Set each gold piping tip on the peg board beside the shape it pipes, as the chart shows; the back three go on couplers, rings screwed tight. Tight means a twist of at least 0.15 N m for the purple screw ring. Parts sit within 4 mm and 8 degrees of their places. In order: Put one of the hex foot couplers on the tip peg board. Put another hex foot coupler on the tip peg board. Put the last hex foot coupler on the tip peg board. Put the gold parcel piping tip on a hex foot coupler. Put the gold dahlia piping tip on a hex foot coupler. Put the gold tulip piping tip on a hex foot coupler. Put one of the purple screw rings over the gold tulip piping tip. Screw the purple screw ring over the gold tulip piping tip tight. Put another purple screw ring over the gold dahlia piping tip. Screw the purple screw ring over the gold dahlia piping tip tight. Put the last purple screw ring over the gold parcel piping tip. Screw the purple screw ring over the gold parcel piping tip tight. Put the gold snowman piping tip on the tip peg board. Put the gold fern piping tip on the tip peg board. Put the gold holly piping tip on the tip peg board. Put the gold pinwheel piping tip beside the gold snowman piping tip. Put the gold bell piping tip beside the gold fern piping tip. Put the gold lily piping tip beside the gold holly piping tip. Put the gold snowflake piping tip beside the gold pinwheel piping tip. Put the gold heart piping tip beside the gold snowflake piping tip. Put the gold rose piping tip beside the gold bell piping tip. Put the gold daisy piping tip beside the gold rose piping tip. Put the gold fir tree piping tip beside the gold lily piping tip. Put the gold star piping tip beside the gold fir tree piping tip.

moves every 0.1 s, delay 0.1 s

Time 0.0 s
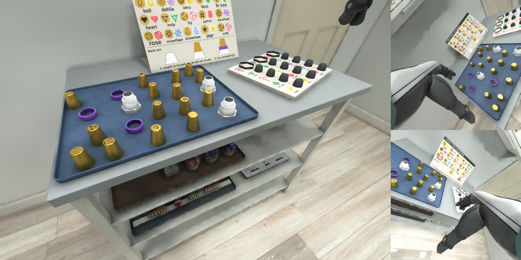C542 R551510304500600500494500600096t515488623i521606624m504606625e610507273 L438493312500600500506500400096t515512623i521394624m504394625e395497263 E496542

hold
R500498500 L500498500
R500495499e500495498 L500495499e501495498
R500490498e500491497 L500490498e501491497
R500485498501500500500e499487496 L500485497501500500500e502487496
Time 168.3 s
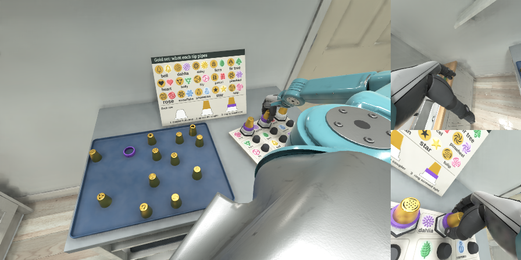C546 R579629397500600500505500600037t515519624i522572625m504571626e603542316 L373494259500600500579500438096t515512623i521394624m504394625e398502200 E448546

R499501501500520500500
R499500501500519500500
R499500501500519500500
R499501500500520501500
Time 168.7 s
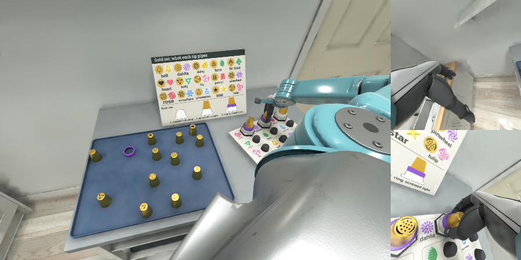C546 R579629397501600500533500595037t516519624i522572625m504571625e602545317 L373494259500600500579500438096t515512623i521394624m504394625e398502200 E448546

R499501500500520500500
R499501500500520500500
R499500501499519500500
R500500500499519500500
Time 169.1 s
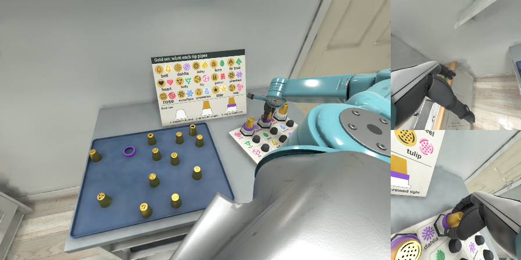C546 R579629397500600501558499581037t516519624i522572625m504571625e599547321 L373494259500600500579500438096t515512623i521394624m504394625e398502200 E448546

R500500500500520500500
R500501500500520500500e487493517
R500501500500519500500
R500501500500519500500
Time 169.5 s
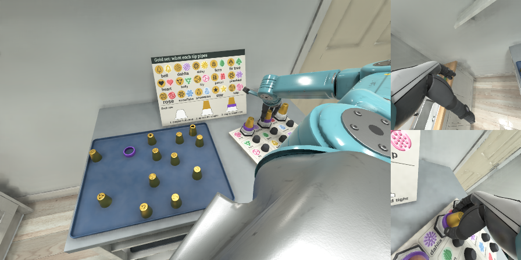C546 R580629397500600500579500561037t516519624i522572625m504571625e594546327 L373494259500600500579500438096t515512623i521394624m504394625e398502200 E448546

R499500500500519500500e486494516
R499500501500520500500
R500501500499520500500
R500501500499519500500
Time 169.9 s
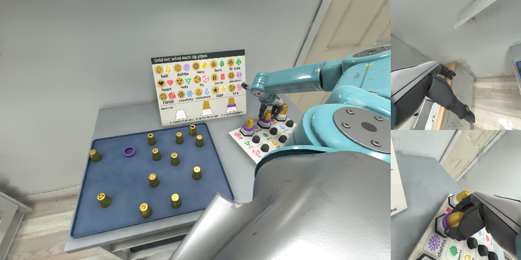C546 R580629397500600500594500533037t516519624i522572625m504571625e587544335 L373494259500600500579500438096t515512623i521394624m504394625e398502200 E448546

R500501501500519500500
R499500501500519500500
R500501501500519500500
R500501500500519500500
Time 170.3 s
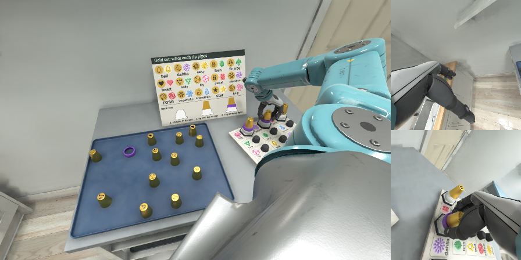C546 R580629397500600500600500509037t516519624i522572625m504571625e582543339 L373494259500600500579500438096t515512623i521394624m504394625e398502200 E448546

R500501500500519500500
R500501501500517500500
R500501501500513500500
R500501501500508500500
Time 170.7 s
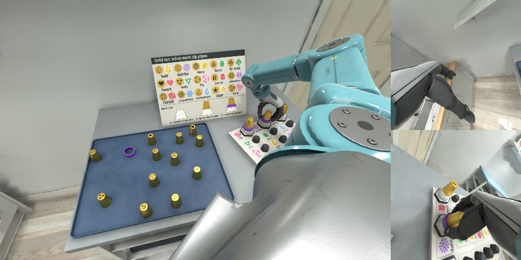C546 R580629397500600500598500482037t516519624i522572625m504571625e576544343 L373494259500600500579500438096t515512623i521394624m504394625e398502200 E448546

hold
hold
Rt501513498i499490498m500496499
Rt500504500i500497500m500499500
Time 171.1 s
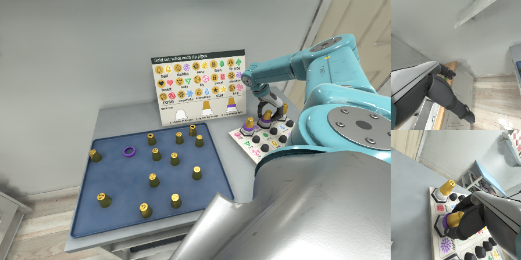C546 R580629397500600500597500474038t516519624i521572625m504571625e574544344 L373494259500600500579500438096t515512623i521394624m504394625e398502200 E448546

Rt500499500i500501500m500501500
Rt501499500i500501500m500501500
Rt501498500i500502500m500502500
Rt501498500i500502500m500502500
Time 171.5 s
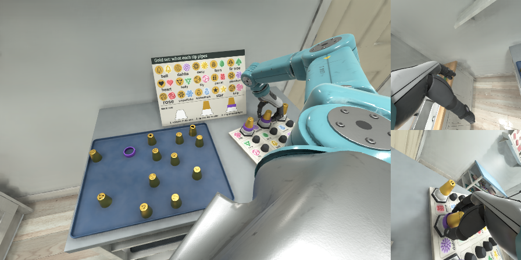C546 R580630397500600500597500475042t515517624i521574625m504573626e574544344 L373494259500600500579500438096t515512623i521394624m504394625e398502200 E448546

Rt500494500i500506500m500508500
Rt500492500i500510500m500512500
Rt499494500i500508500m500509500
hold
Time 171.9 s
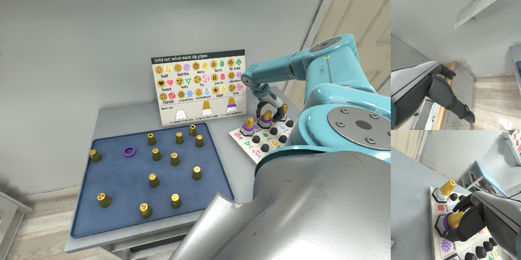C546 R580630397500600500597500475056t516511625i522582626m504582626e574544344 L373494259500600500579500438096t515512623i521394624m504394625e398502199 E448546

hold
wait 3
R500500500500490500500
R501500500500479500500
R501500500500468500500
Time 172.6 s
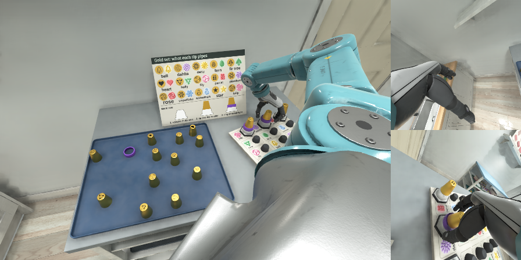C546 R580630397500600500598500480060t515509624i522584625m504584626e575544344 L373494259500600500579500438096t515512623i521394624m504394625e398502199 E448546

R500500500500459500500
R499500500500455500500
R499500500500454500500
R500500500500454501500
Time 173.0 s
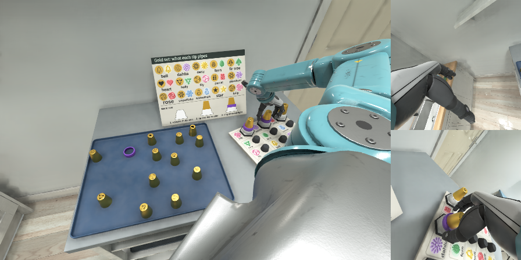C546 R580630397501600500590500543060t515509624i522584625m504584626e590543332 L373494259500600500579500438096t515512623i521394624m504394625e398502199 E448546

R501500500500454501500
R501500500500454501500
R500500499500454500500
R500500499500454500500
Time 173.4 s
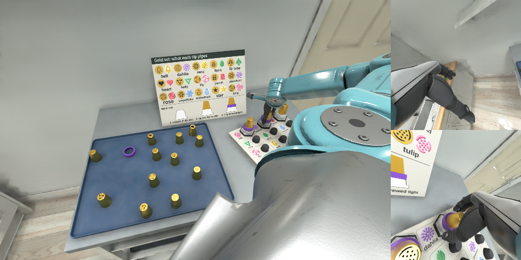C546 R580630397500600499543500590060t515509624i522584625m504584626e599539322 L373494259500600500579500438096t515512623i521394624m504394625e398502200 E448546

R501501500500457501500
R502500501500470501500e497487503
R501499502500484501500
R500499501500492501500
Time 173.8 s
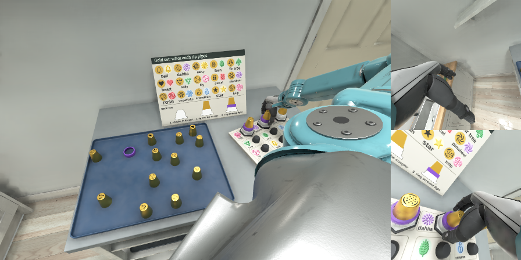C546 R580630397501600499494501600060t515509624i522584625m504584626e599534321 L373494259500600500579500438096t515512623i521394624m504394625e398502200 E448546

R500500500500493500500
R500500500500493500500
R501499501500493500500
R501500501500493500500
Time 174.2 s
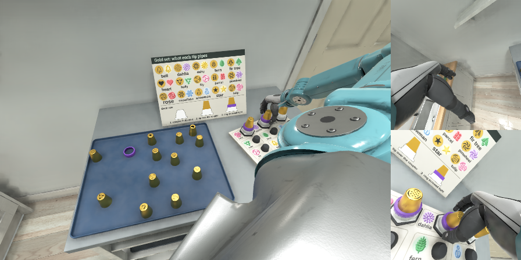C546 R579629397500600500482500598060t515509624i522584625m504584626e596530325 L373494259500600500579500438096t515512623i521394624m504394625e398502200 E448546

R500501501500493500500
R500502500500493500500
R500501499500493500500
R499501499500493500500
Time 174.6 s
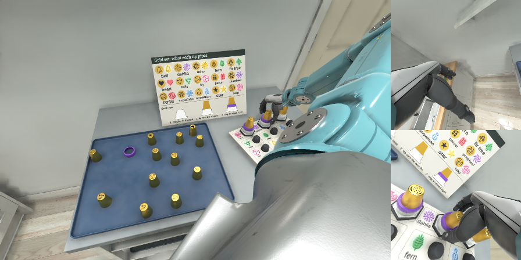C546 R580629398501600500472500596060t515509624i522584625m504584626e589525331 L373494259500600500579500438096t515512623i521394624m504394625e398502199 E448546

R500500500500492500500
R500500501500483500500
R500500501500468500500
R500500500500457500500
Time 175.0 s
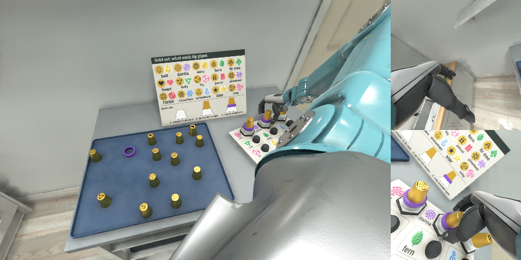C546 R579629398500600501456500590060t515509624i522584625m504584626e586525334 L373494259500600500579500438096t515512623i521394624m504394625e398502200 E448546

R500501498499454500500
R500501497499462500500
R499501496499474500500
R499500497500485500500
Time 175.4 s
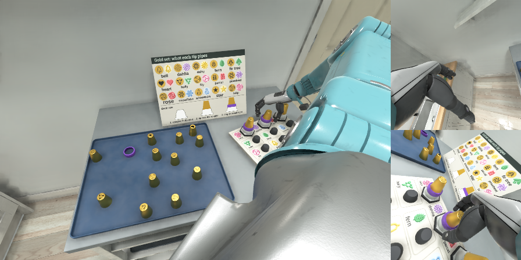C546 R579629397500600500413500549060t515509624i522584625m504584626e583536338 L373494259500600500579500438096t515512623i521394624m504394625e398502199 E448546

hold
hold
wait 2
Rt500504500i500497500m500496500
Rt500506500i500495500m500495500
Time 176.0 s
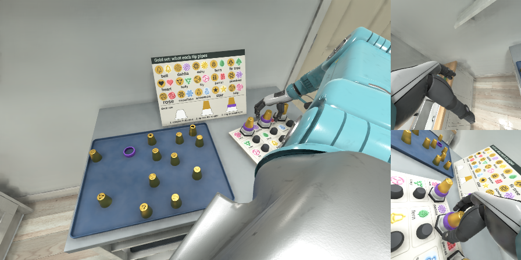C546 R579630396500600500407500537060t515509624i522584625m504584626e582539339 L373494259500600500579500438096t515512623i521394624m504394625e398502200 E448546

Rm500494500
Rt500505500i500495500m500494500
Rt500504500i500495500m500494500
Rt500504500i500495500m500494500
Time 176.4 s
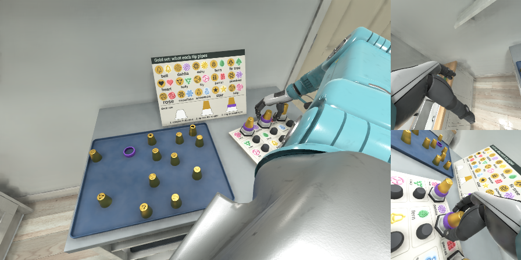C546 R579630396500600500407500537049t515515625i521579625m504578626e582539339 L373494259500600500579500438096t515512623i521394624m504394625e398502200 E448546

Rt500504500i500495500m500494500
Rt500504500i500495500m500494500
Rt500500499i500499500m500498499
Rt500506499i499496499m500497498
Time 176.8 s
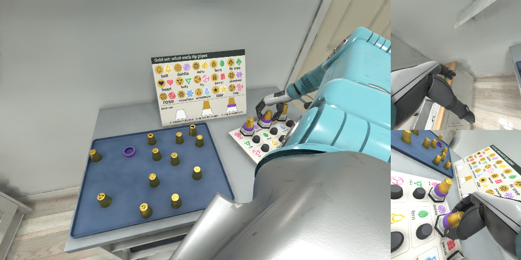C546 R579629396500600500407500537040t515517625i522574626m504572626e582539339 L373494259500600500579500438096t515512623i521394624m504394625e398502200 E448546

Rt501513498i499493499m500496498
Rt501517497i499491498m500494498
Ri500491498
Rt501516497i500489498m501493499
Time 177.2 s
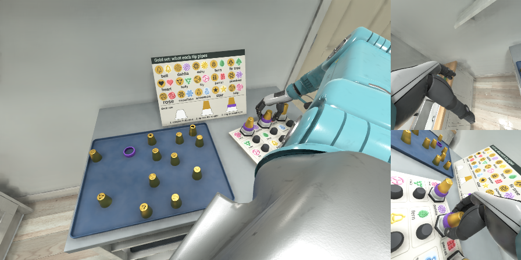C546 R579630396500600500407500537039t515519624i521573625m504572625e582539339 L373494259500600500579500438096t515512623i521394624m504394625e398502200 E448546

hold
hold
Rm500493498
R500500500e503504497
Re505503497
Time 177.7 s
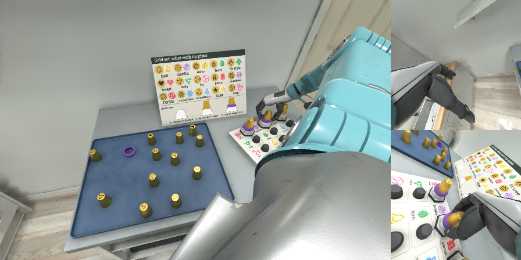C546 R579630396500600500407500537038t515519624i522573625m504572626e582539339 L373494259500600500579500438096t515512623i521394624m504394625e398502200 E448546

hold
hold
Re503503498
Re503503497
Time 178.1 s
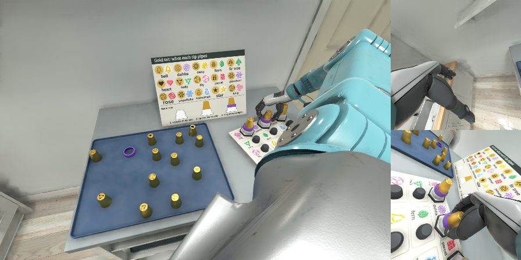C546 R579630397500600500407500537038t515519624i522573625m504572626e583540338 L373494259500600500579500438096t515512623i521394624m504394625e398502200 E448546

Re503503497
Re503503497
Re503503497
Re503503498
Re503503498
Re503503498
R500500500500501500500e513507489 Le500501500
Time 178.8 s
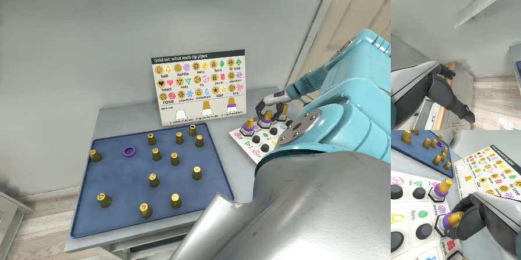C546 R579630397500600500407500537038t515519624i522573625m504572626e584540338 L373494259500600500579500438096t515512623i521394624m504394625e398502199 E448546

R500501500500505500500
R499502499500511500500
R499504498499517501500
R499503499500520501500
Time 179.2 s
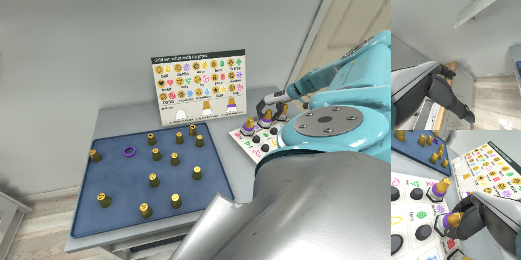C546 R579630397501600500411500545038t515519624i522573625m504572626e587540335 L373494259500600500579500438096t515512623i521394624m504394625e398502200 E448546

R500501500500520500500
R500501500500519500500
R500501500500519500500
R500501500500520500500
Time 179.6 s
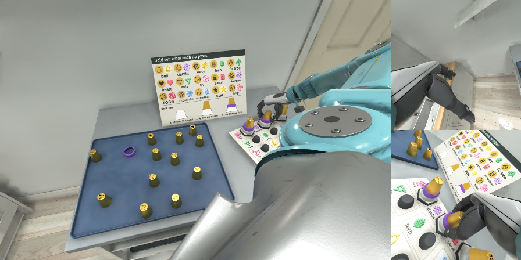C546 R579630397500600500430500571038t515519624i522573625m504572626e593535329 L373494259500600500579500438096t515512623i521394624m504394625e398502200 E448546

R500501500500520500500
R500501500500519500500
R500501500500519500500
R500501500500519500500
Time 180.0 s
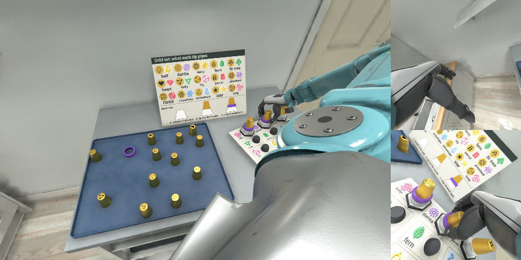C546 R579630397500600500450500586038t515519624i522573625m504572626e595532327 L373494259500600500579500438096t515512623i521394624m504394625e398502200 E448546

R500501500500519500500
R499501500500519500500
R499501500500520500500
R499501500500520500500
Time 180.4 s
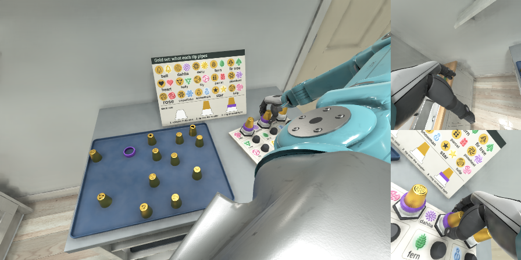C546 R579630397500600500476500597038t515519624i522573625m504572626e594528327 L373494259500600500579500438096t515512623i521394624m504394625e398502200 E448546

R500501500500519500500
R500501500500519500500e490493509
R499501500500519500500
R499501500500519500500
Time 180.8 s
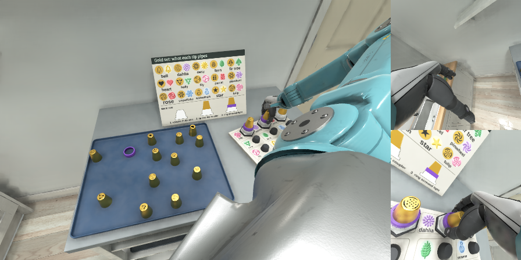C546 R579630397500600500508500600038t515519624i522573625m504572626e589525331 L373494259500600500579500438096t515512623i521394624m504394625e398502200 E448546

R499501500500519500500
R500501500500519500500
R500501500500519500500
R500501500500519500500
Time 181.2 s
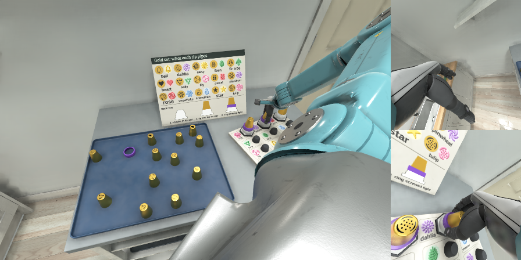C546 R579630397500600500536500593038t515519624i522572625m504572626e588525333 L373494259500600500579500438096t515512623i521394624m504394625e398502200 E448546

R500501500500519500500
R499501501500519500500
R499501501500519500500
R500501500500519500500
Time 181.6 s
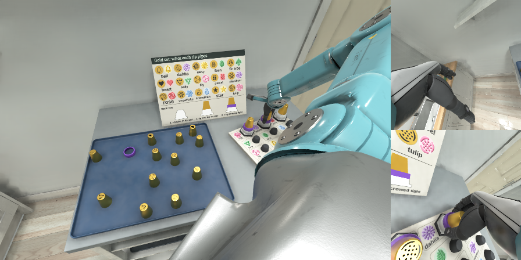C546 R579630397500600500561500579038t515519624i522572625m504572626e586528334 L373494259500600500579500438096t515512623i521394624m504394625e398502200 E448546

R500501500500519500500
R500501500500519500500
R500501501500519500500
R500501501500519500500
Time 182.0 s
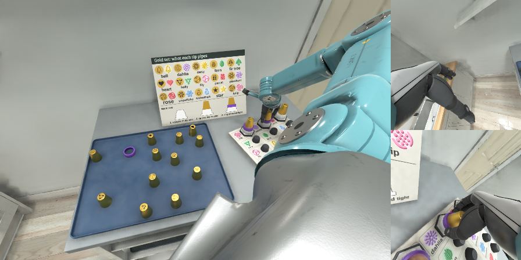C546 R579630397500600500578500562038t515519624i522572625m504572626e585531336 L373494259500600500579500438096t515512623i521394624m504394625e398502200 E448546

R500500501500519500500
R500500501500520500500
R500501501500520500500
R500500501500519500500
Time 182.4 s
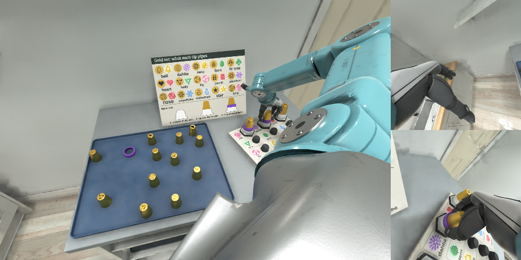C546 R579630397500600500594500534038t515519624i522572625m504572626e583537339 L373494259500600500579500438096t515512623i521394624m504394625e398502200 E448546

R500500500500519500500
R500501500500519500500
R500501500500519500500
R500500500500519499500
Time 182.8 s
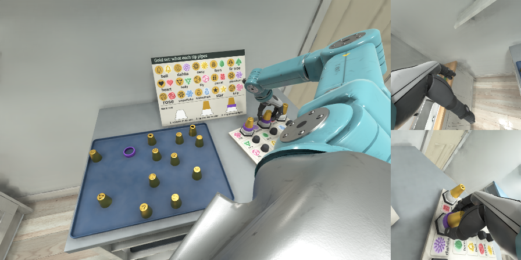C546 R580630397500600500600500510038t515519624i522572625m504572626e581541340 L373494259500600500579500438096t515512623i521394624m504394625e398502200 E448546

R501501500500519499500
R501501500500519500500
R500500500500519500500
R500501500500518500500t503516497
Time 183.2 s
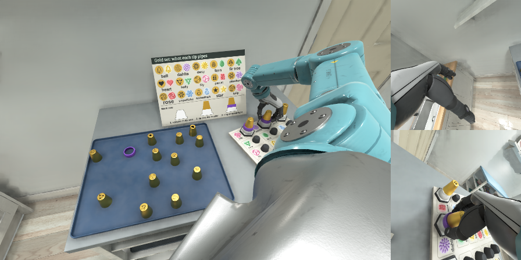C546 R580630397500600500598500481038t515519624i522572625m504572626e577546342 L373494259500600500579500438096t515512623i521394624m504394625e398502200 E448546

R500501500500514500500
R500501500500509499500
hold
R500501501501501500500
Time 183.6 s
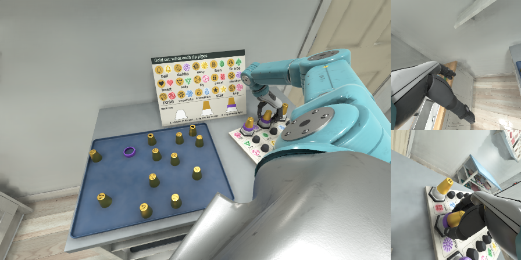C546 R580630397500600499593500464038t516519624i522572625m504571626e573550344 L373494259500600500579500438096t515512623i521394624m504394625e398502200 E448546

hold
R500501500500500500500
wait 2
Rt501514498i499491498m500495499
Rt500506499i500496499m500498499
Rt500499500i500501500m500501500
Rt500499500i500501500
Rt500498500i500502500m500502500
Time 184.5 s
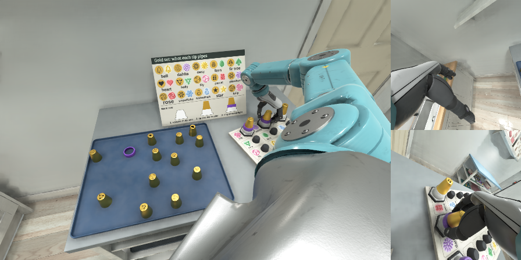C546 R580630397500600500593500464041t515517624i522574625m504573626e574550344 L373494259500600500579500438096t515512623i521394624m504394625e398502200 E448546

Rt500498500i500502500m500502500
Rt500496500i500505500m500505500
Rt500491500i500510500m500511500
Rt500494500
hold
Ri499501500m501502500
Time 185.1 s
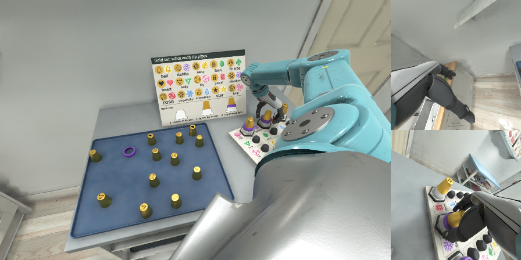C546 R580631397500600500593500464059t515510624i522584626m503583626e573550344 L373494259500600500579500438096t515512623i521394624m504394625e398502200 E448546

hold
hold
hold
R500500500500491500500
R500500501500479500500
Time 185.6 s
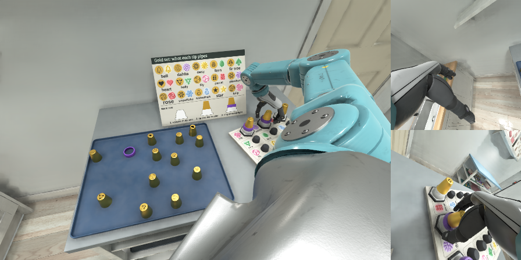C546 R579631397500600500595500468060t515509624i521584626m504584626e574550343 L373494259500600500579500438096t515512623i521394624m504394625e398502199 E448546

R501499500500466500500
R501499500500457500500
R500500499500453500500
R500500499500453500500
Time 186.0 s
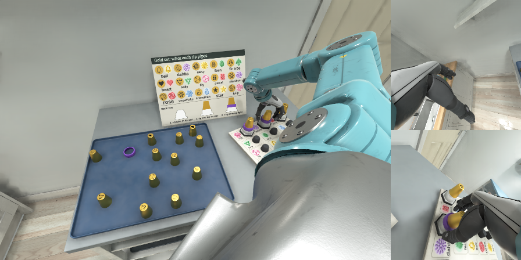C546 R580631397501600500599499517060t515509624i521584626m504584626e580542341 L373494259500600500579500438096t515512623i521394624m504394625e398502200 E448546

R500500500500453501500
R500499500500452501500
R500499500500452500500e509478488
R500500501500452500500
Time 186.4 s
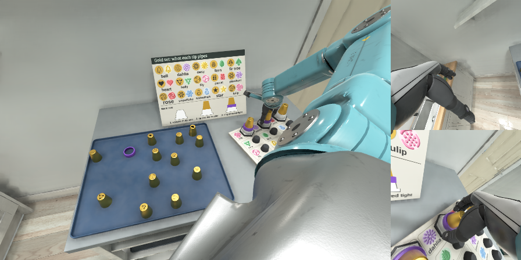C546 R580630397501600500556499583060t515509624i521584626m504584626e586527335 L373494259500600500579500438096t515512623i521394624m504394625e398502200 E448546

R500500502500452501500
R501499501500453501500
R501499500500456501500
R501500500500459500500
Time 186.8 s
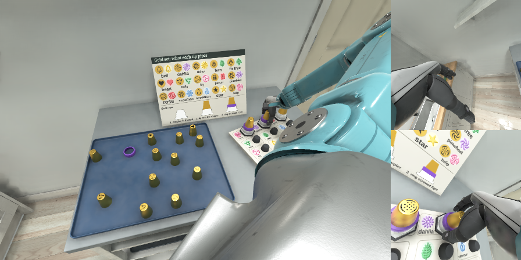C546 R579630397500600500491500600060t515509624i521584626m504584626e591526329 L373494259500600500579500438096t515512623i521394624m504394625e398502200 E448546

R501500501500458500500
R500501501500455500500
R499501500499453500500
R499501500499453501500
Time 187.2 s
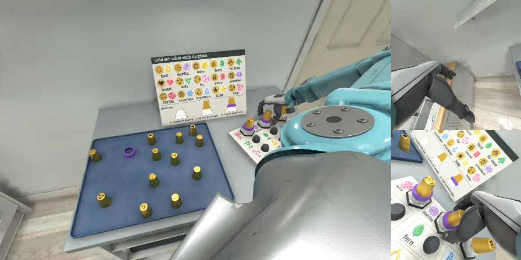C546 R580630397501600500439501579060t515509624i521584626m504584626e596534326 L373494259500600500579500438096t515512623i521394624m504394625e398502200 E448546

R498499500500460501500
R497497499500472501500e479509521
R498498498500485500500
hold
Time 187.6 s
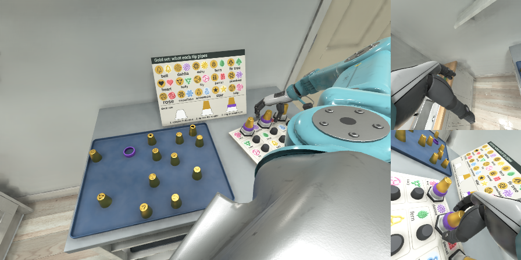C546 R579630396500600500408500539060t515509624i521584626m504584626e589543333 L373494259500600500579500438096t515512623i521394624m504394625e398502200 E448546

hold
hold
Rt500504500i500497500m500496500
Rt500506500i500496500m500495500
Ri500495500m500495500
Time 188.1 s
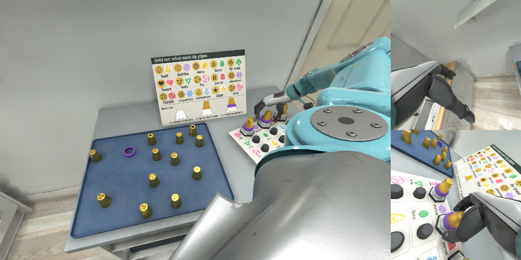C546 R579630396500600500407500537055t515512624i521582626m504582626e587543335 L373494259500600500579500438096t515512623i521394624m504394625e398502200 E448546

Rt500505500i500495500m500495500
Rt500504500i500495500m500494500
Rt500504500i500495500m500494500
Rt500504500i500495500m500494500
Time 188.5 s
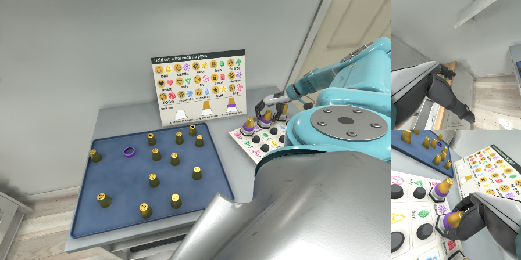C546 R579630396500600500407500537044t516517624i521577626m505576626e587543335 L373494259500600500579500438096t515512623i521394624m504394625e398502200 E448546

Rt500504500i500494500m500494500
Rt499500500i500499500m500499500
Rt500510499i500494499m500497499
Rt501519496i500489497m500494497
Rt502524494i500485496m500492497
